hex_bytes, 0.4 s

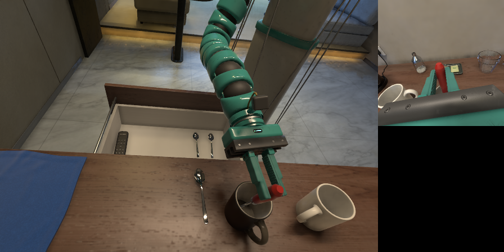R 183 302 142, 21 24 -95, -98 -3 -22, 22. Camera 704, 9 73 68, 99 -12 0

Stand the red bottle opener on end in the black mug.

6687FE88A800800800FFF
